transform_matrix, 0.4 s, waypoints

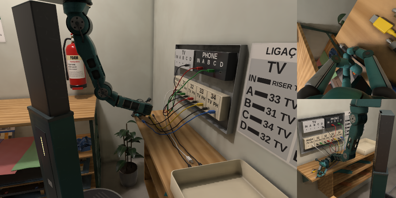R 426 -39 15, 36 60 -72, -36 -62 -70, 16, tips 0 30 107, 9 5 150, -8 5 151. Base. Camera -421 -826 493, 75 60 -30, 63 -78 1
matrix: 0.860 -0.364 0.357 0.426 -0.510 -0.618 0.598 -0.039 0.003 -0.697 -0.717 0.015; gripper: 0.016; thumb: 0.000 0.030 0.107; index: 0.009 0.005 0.150; middle: -0.008 0.005 0.151
base: 0.000 0.000 0.000

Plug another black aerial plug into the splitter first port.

matrix: 0.860 -0.366 0.355 0.426 -0.510 -0.618 0.598 -0.039 0.000 -0.696 -0.718 0.039; gripper: 0.001; thumb: 0.000 0.029 0.106; index: 0.001 0.002 0.146; middle: 0.003 -0.002 0.144
